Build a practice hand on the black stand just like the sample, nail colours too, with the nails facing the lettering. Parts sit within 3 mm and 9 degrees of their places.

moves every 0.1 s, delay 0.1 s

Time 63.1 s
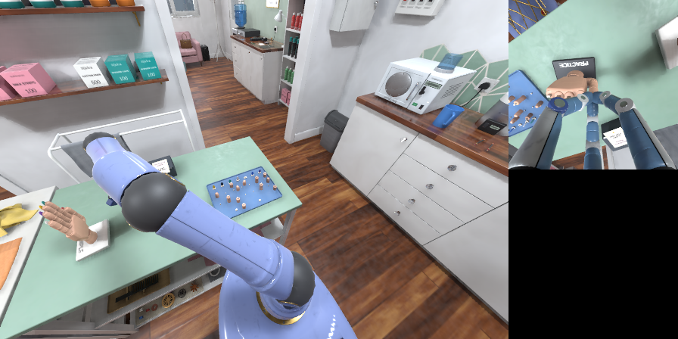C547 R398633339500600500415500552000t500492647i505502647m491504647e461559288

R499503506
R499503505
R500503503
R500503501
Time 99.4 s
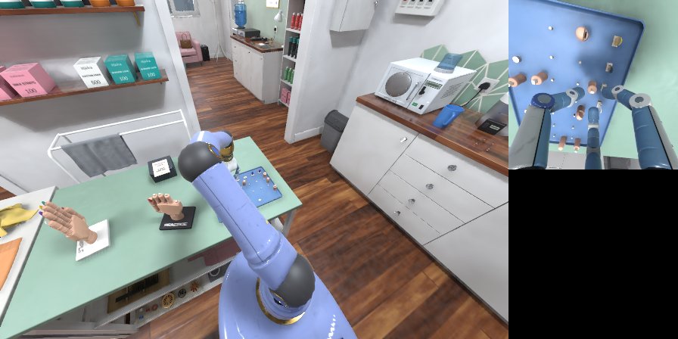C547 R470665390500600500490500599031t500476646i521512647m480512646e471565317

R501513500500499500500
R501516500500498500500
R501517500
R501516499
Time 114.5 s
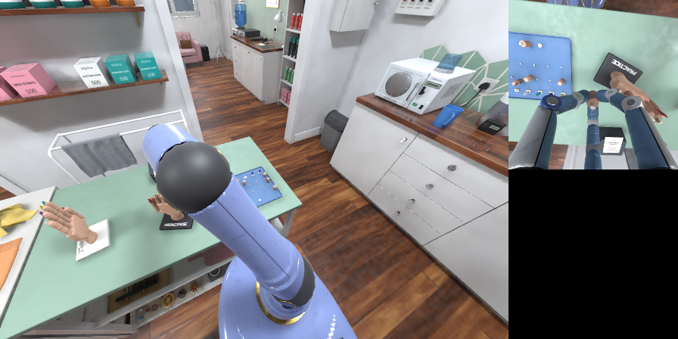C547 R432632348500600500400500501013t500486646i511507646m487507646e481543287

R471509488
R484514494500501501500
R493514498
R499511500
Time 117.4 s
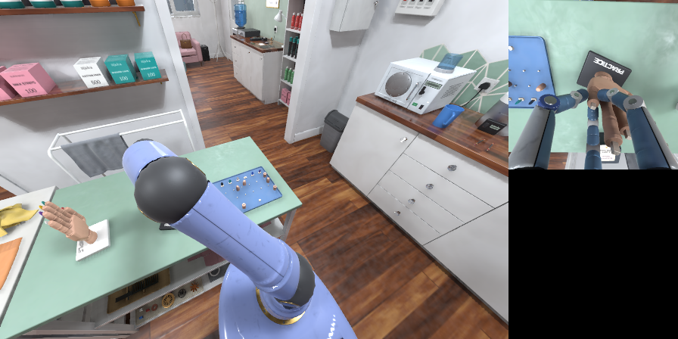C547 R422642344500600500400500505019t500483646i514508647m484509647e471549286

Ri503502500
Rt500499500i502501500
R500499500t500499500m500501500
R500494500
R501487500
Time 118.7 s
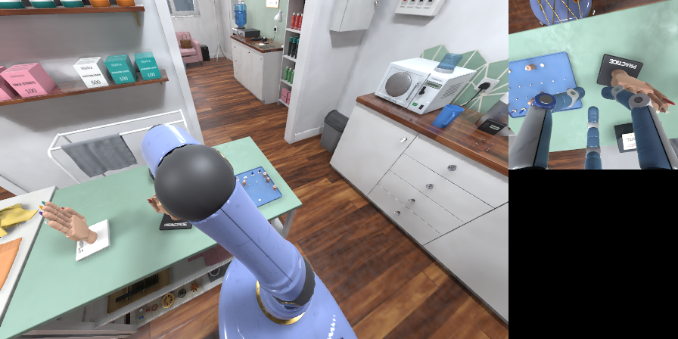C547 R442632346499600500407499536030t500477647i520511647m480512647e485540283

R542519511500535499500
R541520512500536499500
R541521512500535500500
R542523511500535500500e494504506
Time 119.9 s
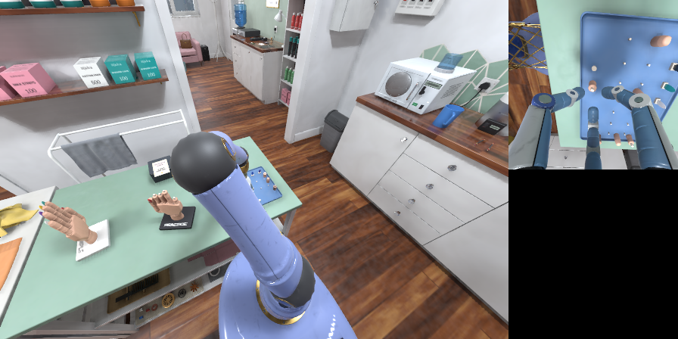C547 R487661357500600499501501600031t500477647i520511647m480512647e481545297

R501507500
hold
R500500500501500500500
hold
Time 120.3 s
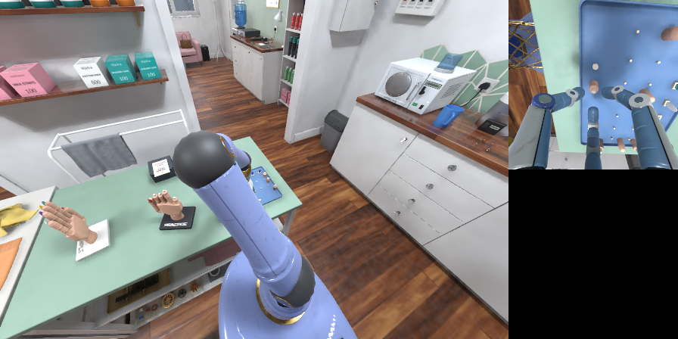C547 R489665358500600500502500600031t500477647i520511647m480512647e480547299

hold
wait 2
R499504500
R499509500
R500516500
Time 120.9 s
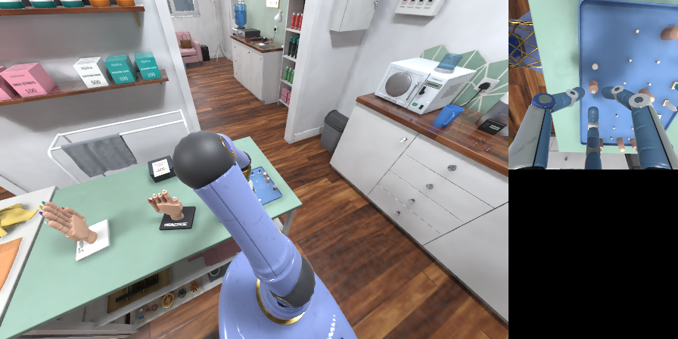C547 R488666358500600500502500600031t500477647i520511647m480512647e480547300

R501519500e491510511
R500517499e492510509
R500511500500500500500e496506507
R500505500
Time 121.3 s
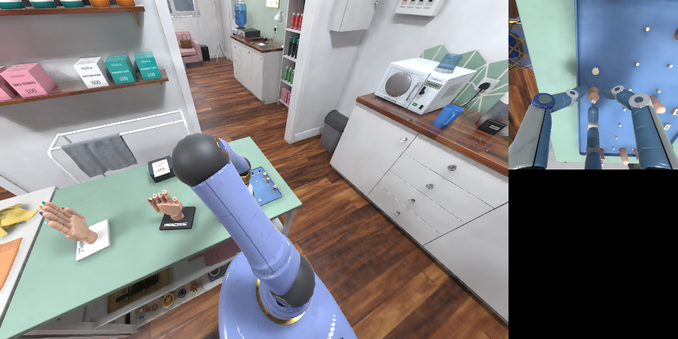C547 R488673358500600500502500600031t500477647i520511647m480512647e477551303

hold
hold
Rt500503500i497498500m503498500
Rt500505500i495497500m505497500
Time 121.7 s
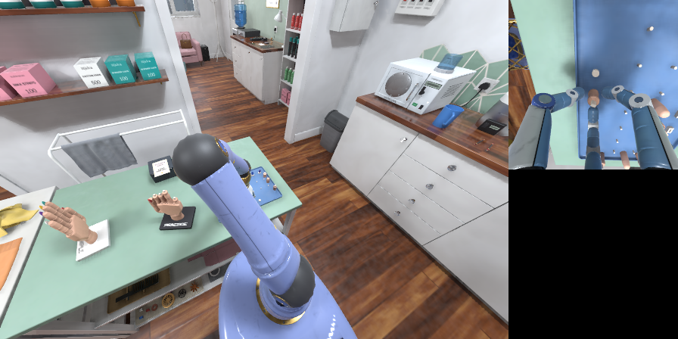C547 R488674358500600500502500600031t500477647i520511647m480512647e477551305

Rt500505500i495497500m505497500
Rt500505500i495497500m505497500
Rt500505500i495497500m505497500
Rt500505500i495497500m505497500
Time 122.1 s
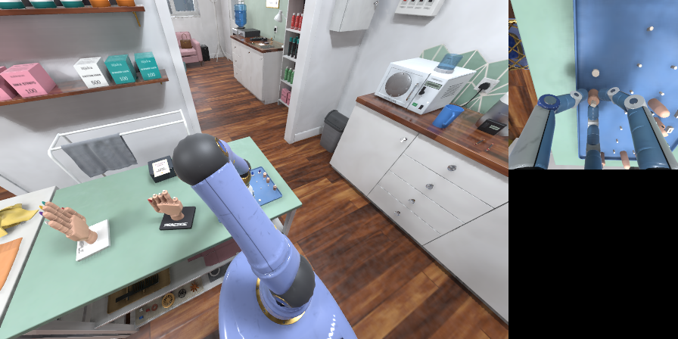C547 R488674358500600500502500600017t500483647i515508647m486508647e477551304

Rt500503500i498500499m501499499
Rt500503498i494497497m506497497
Rt500506496i490495494m510494494
Rt500508496i488493493m513493493
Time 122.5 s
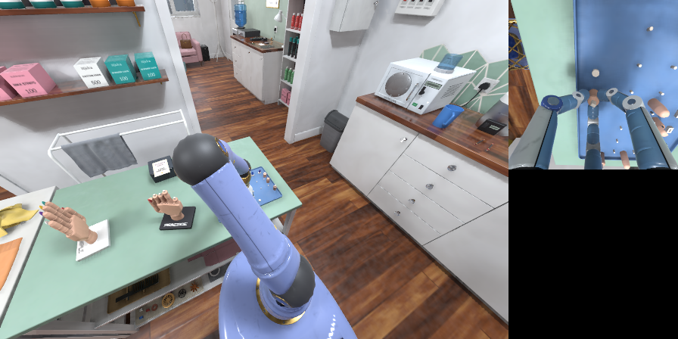C547 R488674358500600500502500600014t500485646i513507647m487507647e477551304

R500499500t500508496
R500495500
R499489500
R500482500
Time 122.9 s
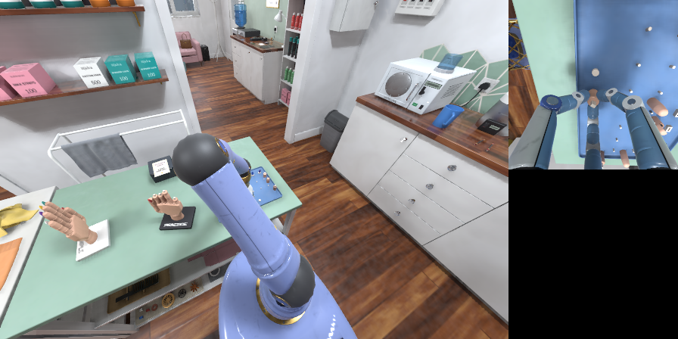C547 R488673358500600500502500600013t500486646i513507647m487507647e477551304

R500478500
R501480501
R500486501
R500494500
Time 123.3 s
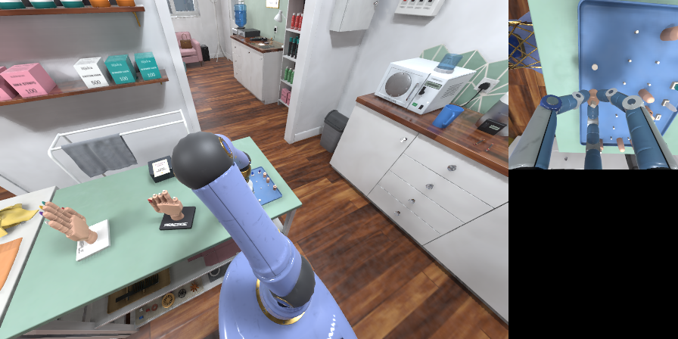C547 R488665358500600500502500600013t500486646i513507647m487507647e480546299

R500498500
hold
hold
R496496499
R491491497
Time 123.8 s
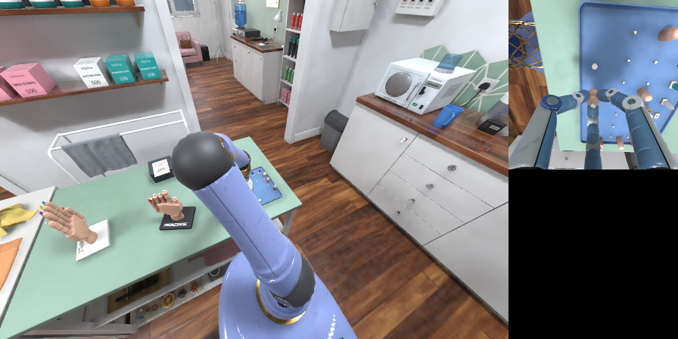C547 R488664358500600500502500600013t500486646i513507647m487507647e480546298

R483485495500497500500
R475479493500492500500
R469474492500483500500
R466471490500475500500e507491480
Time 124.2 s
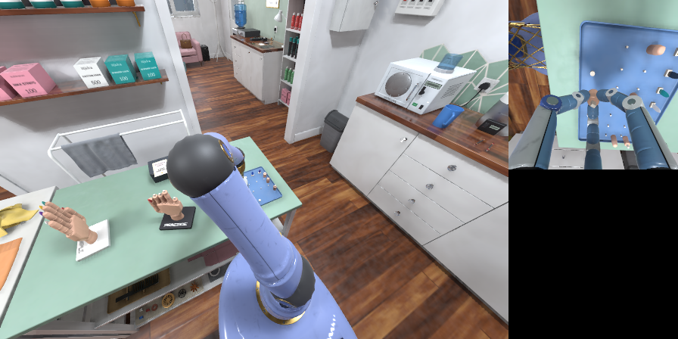C547 R480657356500600500494500600013t500486646i513507647m487507647e482543291

R464470491500470500500
R465472491500468500500
R467474492499467500500
R468474492499466500500
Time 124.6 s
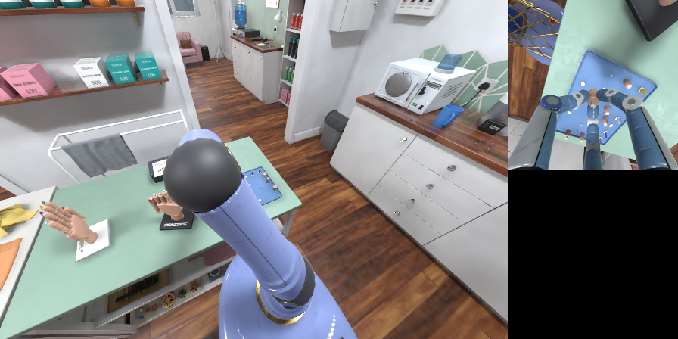C547 R467646352500600501458499591013t500486646i513507647m487507647e485540285

R468475491500466500500
R467475491500466500500
R467475491500467500500
R465476492500467500500
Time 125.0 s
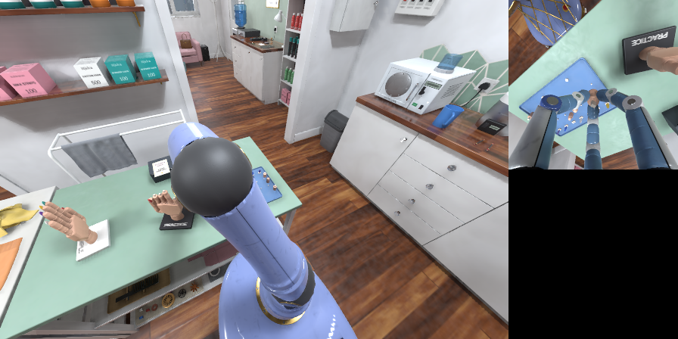C547 R452634348500600501416500555013t500486646i513507647m487507647e488538283

R464478493500467500500e492504498
R463481494500468500500e488506500
R460488495500472500500e483509503
R459495497500477501500e478513506
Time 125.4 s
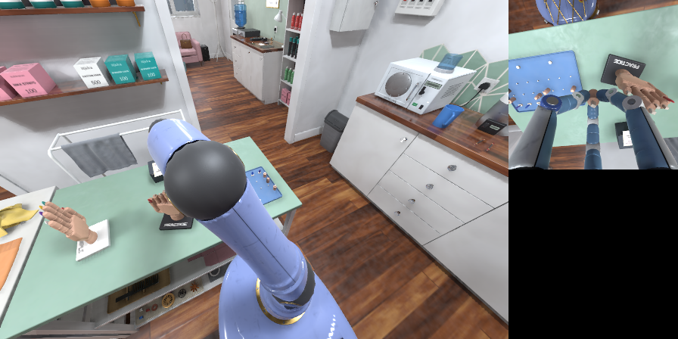C547 R439626346500600501401500516013t500486646i513507647m487507647e486539283

R463504498500485501500
R470511498500492501500i489493494m513495493
R483514499
R494514499
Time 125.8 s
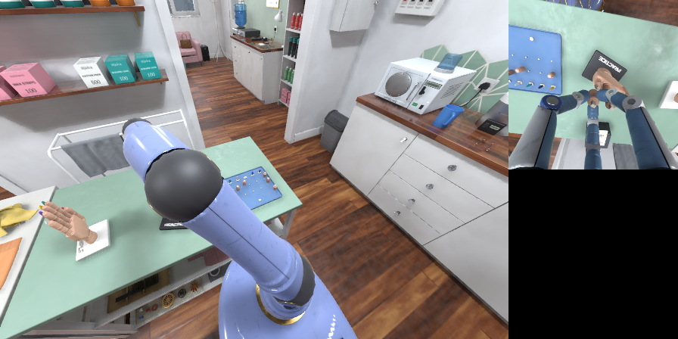C547 R424626344500600501400500492013t500486646i513507647m487507647e477545285

R500511499
R500507500
hold
hold
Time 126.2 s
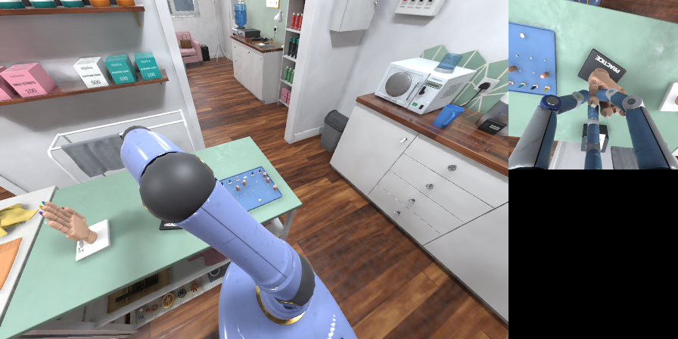C547 R422631344500600501400500492013t500486646i513506647m488507647e475546286

hold
R501501500
R500502500500499500500
R500503499
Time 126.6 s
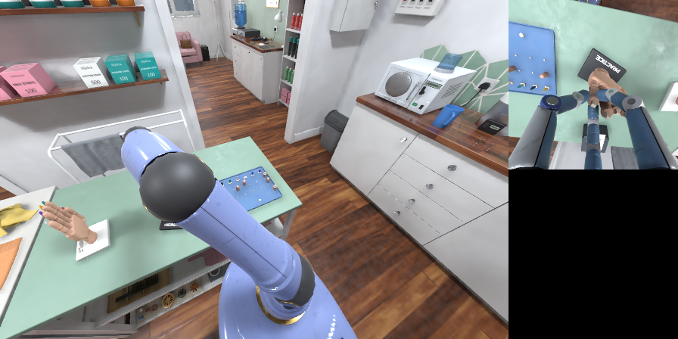C547 R422632344499600501400499491013t500486646i513506647m488507647e475546286

R501503499
R501504499
R500504500
R500505500
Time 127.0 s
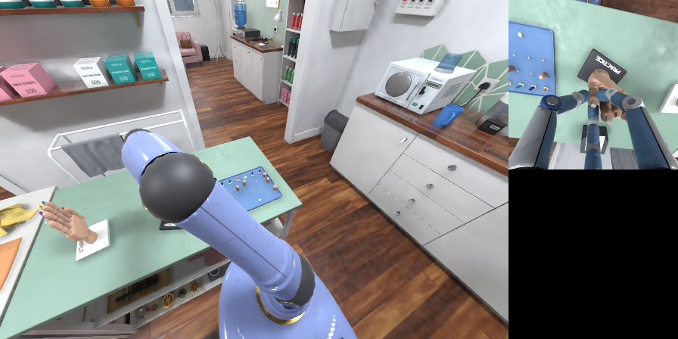C547 R422633344499600501400499491013t500486646i513506647m488507646e475546286

R500505500
Ri488495494m512494494
R500501500
hold
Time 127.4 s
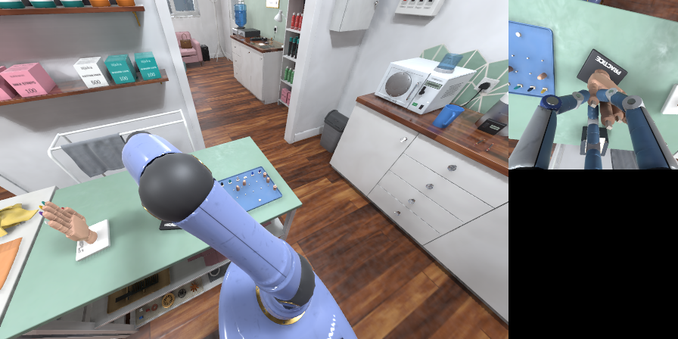C547 R422635344499600501400499491013t500486646i513507647m487507647e474547286

hold
Rt500506498i491495496m509496496
Rt500502499i497498499m503498499
Rt500499500i501500500m499500500
Rt500499500i501501500m499501500
Rt500498500i501501500m499501500
Rt500498500i502501500m498501500
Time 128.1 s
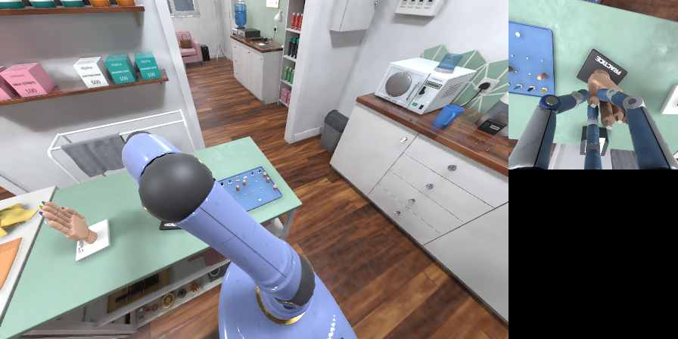C547 R422635344499600501400499491017t500483646i515508647m485508647e474547286

Rt500496500i504502500m496503500
Rm496502499
hold
Rt500499500i501501500m499501500
R500499500t500499500
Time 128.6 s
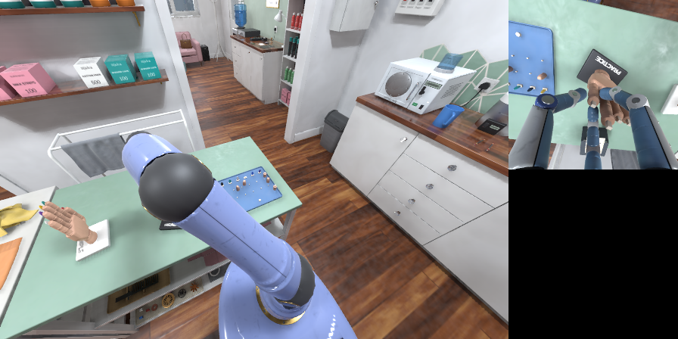C547 R422635344499600501400499491025t500480646i518510647m482510646e474547286

R500494500
R501487501
R503478503
R508473506500502499500t500497500i502502500m498501500
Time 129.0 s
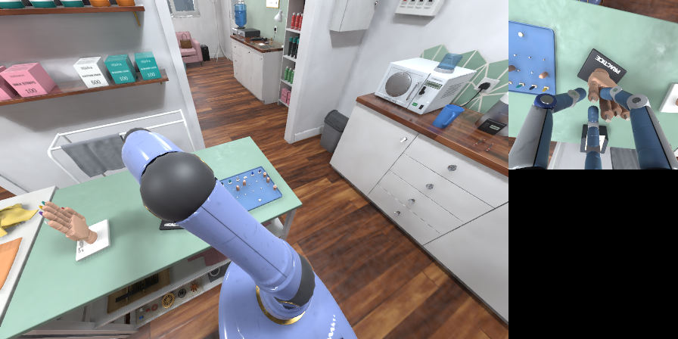C547 R422632344499600501400499491026t500479646i518510647m482511647e475546286

R519475514500506500500
R531482522499513500500t500498500
R539492528499522500500e509495506
R539501528500530500500e504498505
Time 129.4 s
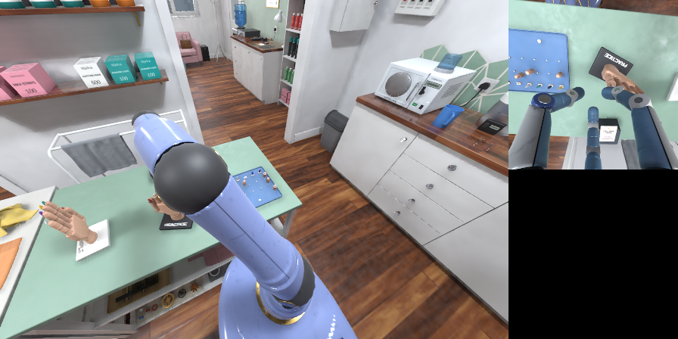C547 R431623351499600500400499504031t500476646i520512647m480512647e480543287

R536507526500534500500
R535511526500535500500
R532515525500535500500
R531519524500535499500
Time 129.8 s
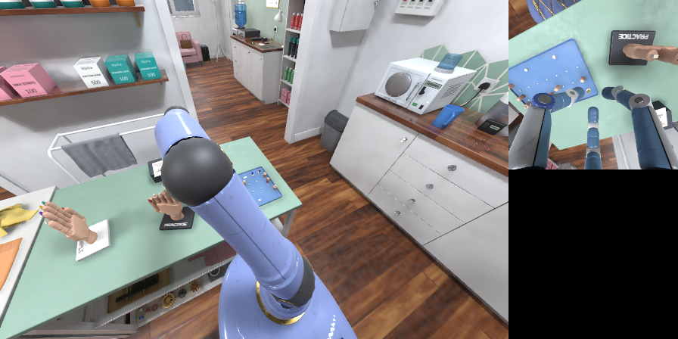C547 R446626362499600500413499550031t500476646i520512647m480512647e481543290

R530521523500535499500
R530521524500535500500e489512514
R530522524500536500500
R529523523500535500500
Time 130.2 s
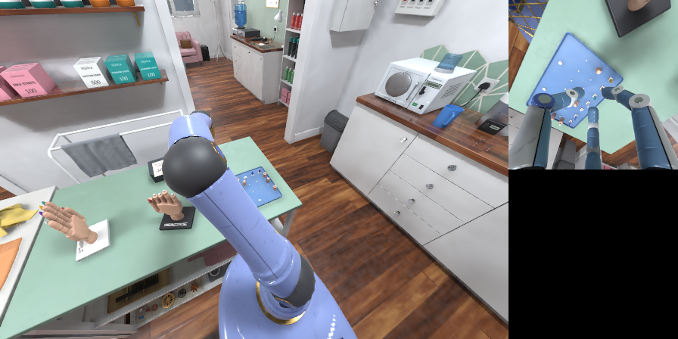C547 R460636373500600500455500589031t500476646i520512647m480512647e476548297

R529524522501535500500
R530523520501535500500
R530523521501535500500
R531524522500535500500e492520523
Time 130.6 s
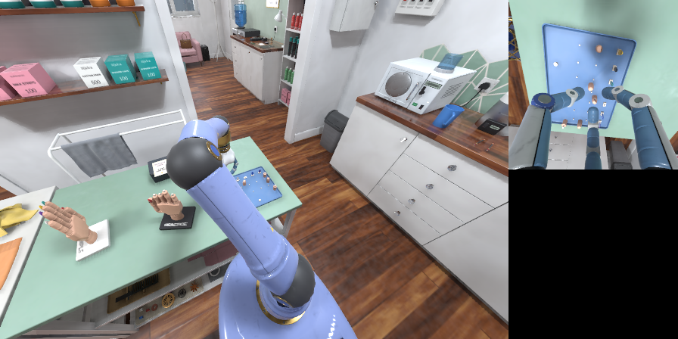C547 R471645381500600500498500600031t500476646i520512647m480512647e474553304

R532527524500530500500e493523527
R531529524501524500500
R525530519501515500500
R518528513501507500500
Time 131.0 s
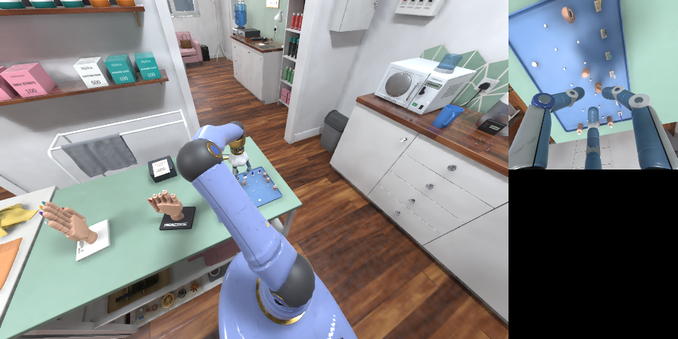C547 R484656391500600500538500592031t500476646i520512647m480512647e472562315

R509521507
R503514503500501500500
R500507500
R500502500
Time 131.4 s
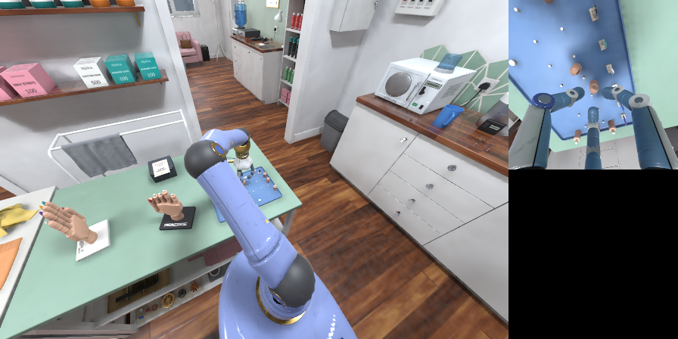C547 R487665393500600500542500591031t500476646i520512647m480512647e472568321

hold
hold
R500505501
R501510501501499500500
R500517501
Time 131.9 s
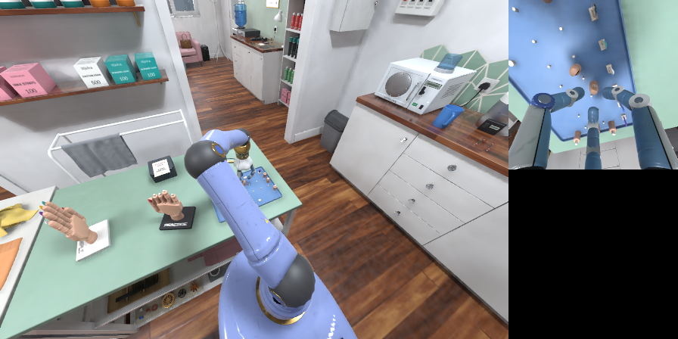C547 R487665393500600500542500591031t500476646i520512647m480512647e472568322

R500520499
R500518500
R500512500
R500505501
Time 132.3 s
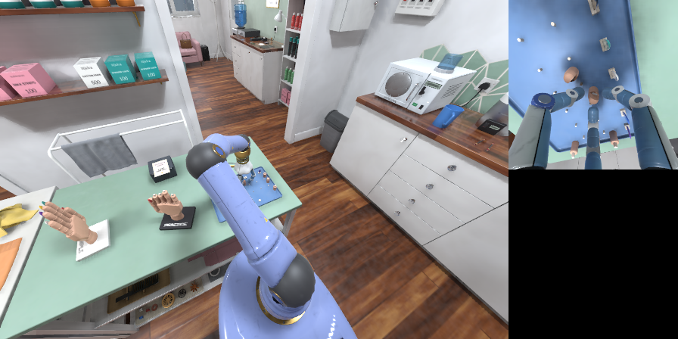C547 R487673394500600500541500591031t500476646i520512647m480512647e472571324

hold
R500500500
Rt500503500i497498500m503498500
Rt500505500i495496500m505497500
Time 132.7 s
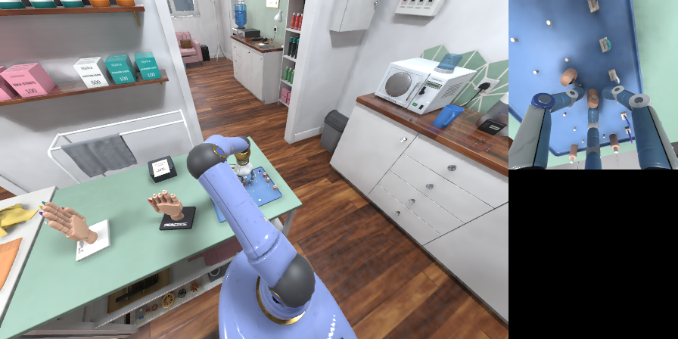C547 R487674394500600501541499591031t500476646i520512647m480512647e472572324

Rt500505500i495496499
Rt500505500i494497499m505497499
Rt500505500i495497500m505497500
Rt500505500i496498500m505497500
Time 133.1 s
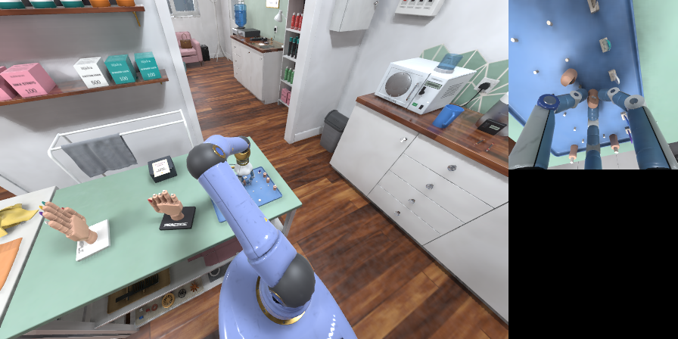C547 R487674394500600501541499591018t500483647i514508647m485508647e472572324

Rt500501499i499499499m501499499
Rt500503498i494497497m505497497
Rt500507496i490495494m509495494
Rt500509496i488494494m511494494
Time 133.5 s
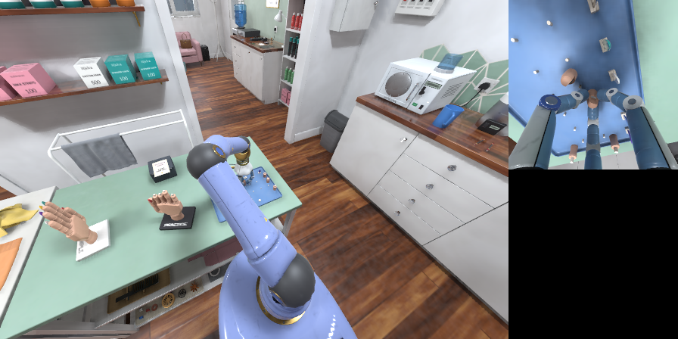C547 R487674394500600501541499591014t500484646i513507646m487508646e472572324

R500499500i489494494
R500495500
R500489500e498498496
R500481500t500507497
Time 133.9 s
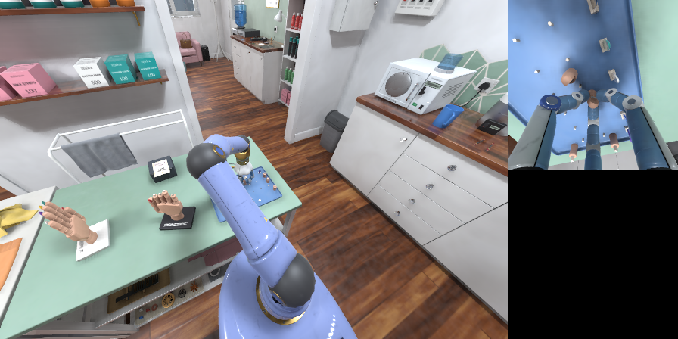C547 R487672394500600501541499591013t500485646i512507646m487508646e471571323

R500477500
R501480500
R500486500
hold
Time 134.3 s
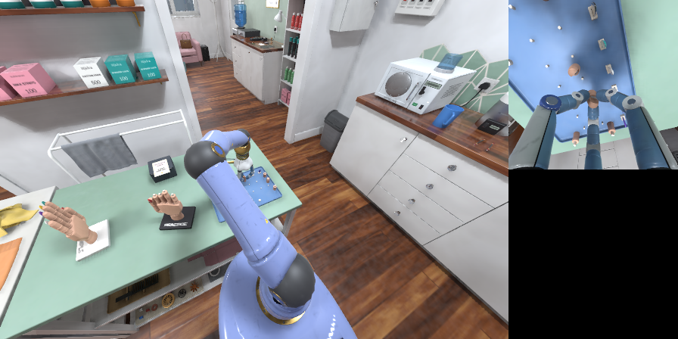C547 R487665394500600501541499591013t500485646i512507646m487508646e472568321

hold
R501500500i492497496m510493494
hold
R500499500
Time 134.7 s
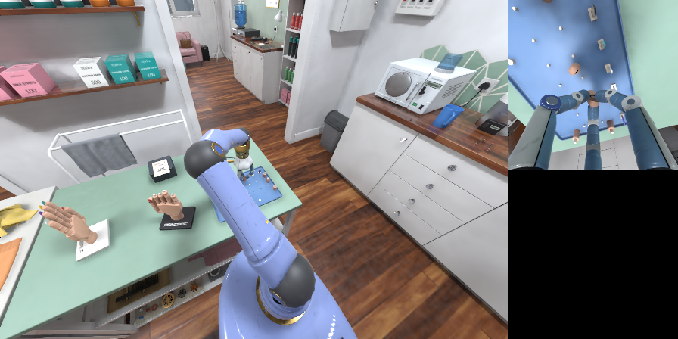C547 R487664394500600501541499591012t500485646i511506645m487507646e472567321

R496496497
R491492493
R483486487499497500500
R476481482499493500500
